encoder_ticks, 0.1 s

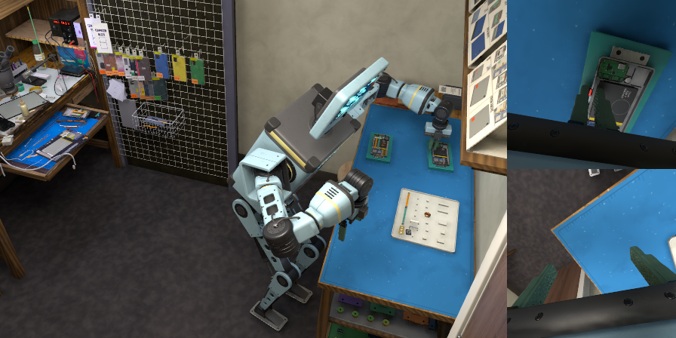R joints 130 51 -77 124 -71 104 -104, 389 -212 1057, 0 0 -100, 0 100 0, 110. L joints 84 94 -64 91 92 -83 -68, 380 629 889, -1 0 -100, 91 42 -1, 10. Torso joints 396. Base. Camera 850 -1358 2329, -47 60 -65, 79 61 0
3524,2631,1170,3461,1242,3228,866,110,3009,3113,1318,3082,3090,1102,1280,10,396,0,0,2048

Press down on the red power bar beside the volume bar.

3524,2631,1170,3461,1242,3228,866,110,3009,3115,1317,3086,3091,1103,1281,7,396,0,0,2048
